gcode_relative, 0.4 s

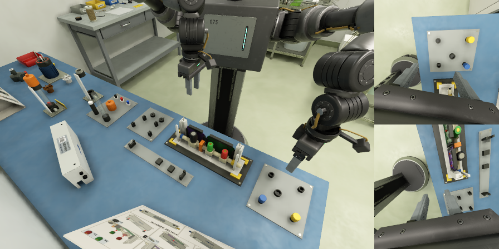R 420 -59 215, 0 0 -100, 97 -25 0, 38. L 570 330 142, 0 0 -100, 87 -49 0, 84. Base. Camera 954 133 623, -63 -26 -73, -35 94 -4

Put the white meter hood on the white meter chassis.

T2 G91 G1 X0.1 Y-1.1 Z0.3
M100 (base) 26.9 -1.5 -6.9
